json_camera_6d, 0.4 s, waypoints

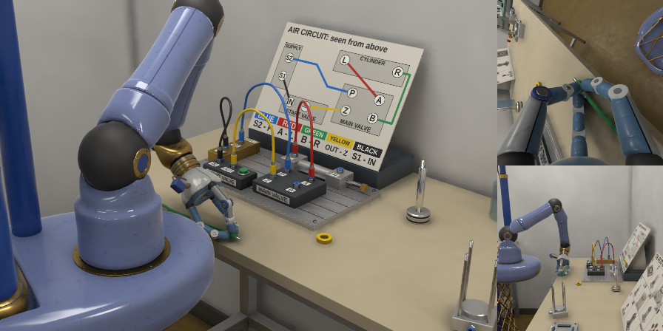R -39 133 1492, 57 78 -27, -43 56 71, 5, tips 0 -8 144, 12 3 145, -11 3 145. Base. Camera 731, 0 -92 -40
{"arm": {"position": [-0.039, 0.133, 1.492], "rotation": [-0.703, 0.281, -0.653, -0.430, 0.563, 0.706], "gripper": 0.005, "thumb": [0.000, -0.008, 0.144], "index": [0.012, 0.003, 0.145], "middle": [-0.011, 0.003, 0.145]}, "base": [0.000, 0.000, 0.000]}

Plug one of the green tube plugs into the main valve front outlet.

{"arm": {"position": [0.004, 0.095, 1.450], "rotation": [-0.787, 0.246, -0.566, -0.458, 0.382, 0.803], "gripper": 0.000, "thumb": [0.000, -0.002, 0.141], "index": [-0.004, -0.002, 0.137], "middle": [0.003, -0.002, 0.137]}, "base": [0.000, 0.000, 0.000]}
